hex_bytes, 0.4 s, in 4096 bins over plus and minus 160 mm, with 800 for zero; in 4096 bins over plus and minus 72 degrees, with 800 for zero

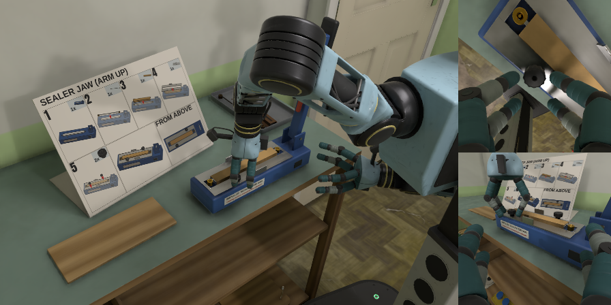R 259 665 803, -98 2 18, 18 -1 98, 112, tips 19 -66 131, 19 66 131, -19 66 131, -19 -66 131. L 61 674 771, 0 100 0, 15 0 99, 32, tips 19 24 131, 19 -24 131, -19 -24 131, -19 24 131. Base. Camera 757, 2 62 79, 100 -4 0

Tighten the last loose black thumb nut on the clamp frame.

8008008008008008000008008008008008008008008008008008008008018047E2800800800CBC7FF7C080B80084680A80083C80C8007C980A800800800
